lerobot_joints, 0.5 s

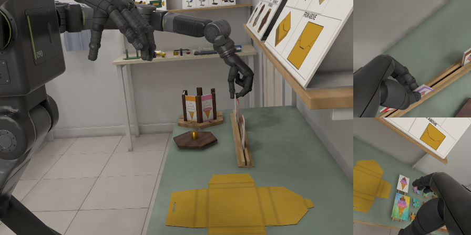R joints 81 77 -46 132 -103 102 -118, 360 -332 1162, 0 0 -100, 97 -26 0, 96, tips 15 -12 123, 21 106 124, 4 106 125, -13 107 122, -28 104 102. L joints 84 38 -94 68 83 -56 30, 601 226 914, -25 -10 -96, -97 11 24, 0, tips 14 -35 126, 20 -48 121, 5 -48 118, -9 -38 59, -21 -38 54. Torso joints 336. Camera 522 -1020 1259, -10 95 -31, 99 7 -9
{"right_j1.pos": 81.2, "right_j2.pos": 77.3, "right_j3.pos": -46.1, "right_j4.pos": 132.2, "right_j5.pos": -103.4, "right_j6.pos": 102.1, "right_j7.pos": -118.0, "right_grip.pos": 100, "right_thumb_x.pos": 15.0, "right_thumb_y.pos": -12.0, "right_thumb_z.pos": 123.1, "right_index_x.pos": 21.1, "right_index_y.pos": 105.7, "right_index_z.pos": 124.2, "right_middle_x.pos": 3.9, "right_middle_y.pos": 106.3, "right_middle_z.pos": 125.3, "right_ring_x.pos": -12.5, "right_ring_y.pos": 106.7, "right_ring_z.pos": 121.6, "right_little_x.pos": -28.2, "right_little_y.pos": 104.4, "right_little_z.pos": 102.2, "left_j1.pos": 83.5, "left_j2.pos": 37.8, "left_j3.pos": -94.4, "left_j4.pos": 68.5, "left_j5.pos": 82.5, "left_j6.pos": -55.9, "left_j7.pos": 30.0, "left_grip.pos": 0, "left_thumb_x.pos": 14.5, "left_thumb_y.pos": -34.8, "left_thumb_z.pos": 125.5, "left_index_x.pos": 19.7, "left_index_y.pos": -48.1, "left_index_z.pos": 120.6, "left_middle_x.pos": 4.5, "left_middle_y.pos": -48.1, "left_middle_z.pos": 118.3, "left_ring_x.pos": -9.5, "left_ring_y.pos": -37.9, "left_ring_z.pos": 59.3, "left_little_x.pos": -21.0, "left_little_y.pos": -37.5, "left_little_z.pos": 54.4, "t1.pos": 335.7}

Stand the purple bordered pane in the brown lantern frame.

{"right_j1.pos": 81.2, "right_j2.pos": 77.2, "right_j3.pos": -46.1, "right_j4.pos": 132.1, "right_j5.pos": -103.5, "right_j6.pos": 102.0, "right_j7.pos": -118.0, "right_grip.pos": 100, "right_thumb_x.pos": 14.9, "right_thumb_y.pos": -12.0, "right_thumb_z.pos": 123.1, "right_index_x.pos": 21.1, "right_index_y.pos": 105.6, "right_index_z.pos": 124.3, "right_middle_x.pos": 3.9, "right_middle_y.pos": 106.3, "right_middle_z.pos": 125.3, "right_ring_x.pos": -12.6, "right_ring_y.pos": 106.7, "right_ring_z.pos": 121.6, "right_little_x.pos": -28.2, "right_little_y.pos": 104.3, "right_little_z.pos": 102.2, "left_j1.pos": 88.3, "left_j2.pos": 46.2, "left_j3.pos": -91.5, "left_j4.pos": 82.0, "left_j5.pos": 92.0, "left_j6.pos": -62.7, "left_j7.pos": 11.3, "left_grip.pos": 0, "left_thumb_x.pos": 16.6, "left_thumb_y.pos": -50.8, "left_thumb_z.pos": 120.6, "left_index_x.pos": 19.7, "left_index_y.pos": -41.7, "left_index_z.pos": 117.4, "left_middle_x.pos": 4.9, "left_middle_y.pos": -44.0, "left_middle_z.pos": 115.6, "left_ring_x.pos": -9.7, "left_ring_y.pos": -38.0, "left_ring_z.pos": 59.2, "left_little_x.pos": -20.6, "left_little_y.pos": -37.7, "left_little_z.pos": 55.1, "t1.pos": 336.0}
